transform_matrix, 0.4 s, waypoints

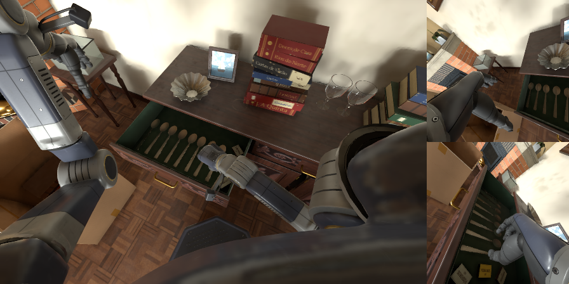R 364 -103 142, 20 -9 -97, 86 50 13, 28, tips 15 17 124, 15 76 126, 7 44 74, -10 40 66, -21 39 59. L 565 154 465, 0 0 -100, -100 0 0, 96, tips 15 12 123, 21 -106 124, 4 -106 125, -13 -107 122, -28 -104 102. Camera 95 -23 792, 47 -17 -87, -34 -94 0
right matrix: -0.474 0.856 0.205 0.364 0.862 0.499 -0.091 -0.103 -0.180 0.133 -0.975 0.142; gripper: 0.028; thumb: 0.015 0.017 0.124; index: 0.015 0.076 0.126; middle: 0.007 0.044 0.074; ring: -0.010 0.040 0.066; little: -0.021 0.039 0.059
left matrix: 0.001 -1.000 -0.002 0.565 -1.000 -0.001 0.000 0.154 0.000 0.002 -1.000 0.465; gripper: 0.096; thumb: 0.015 0.012 0.123; index: 0.021 -0.106 0.124; middle: 0.004 -0.106 0.125; ring: -0.013 -0.107 0.122; little: -0.028 -0.104 0.102

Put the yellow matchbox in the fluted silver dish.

right matrix: -0.664 0.745 0.062 0.369 0.733 0.665 -0.145 -0.178 -0.150 -0.051 -0.987 0.119; little: -0.021 0.039 0.060
left matrix: 0.001 -1.000 -0.001 0.565 -1.000 -0.001 0.000 0.154 0.000 0.001 -1.000 0.465
